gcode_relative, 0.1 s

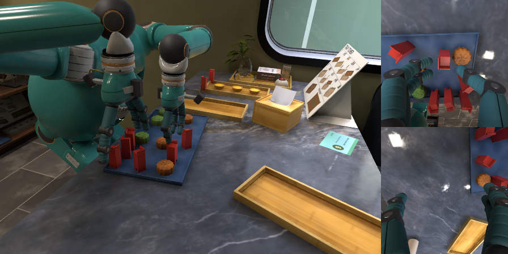R 382 -419 187, 0 0 -100, 0 100 0, 126, tips 0 -75 146, 12 74 147, -12 74 147. L 412 -227 108, 0 0 -100, 4 -100 0, 40, tips 0 29 146, 12 -28 147, -12 -28 147. Base. Camera 667 -840 472, -28 84 -46, 94 33 4

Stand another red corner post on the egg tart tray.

T2 G91 G1 X0.0 Y0.0 Z0.0 A0.0 B0.0 C0.0 S39.8
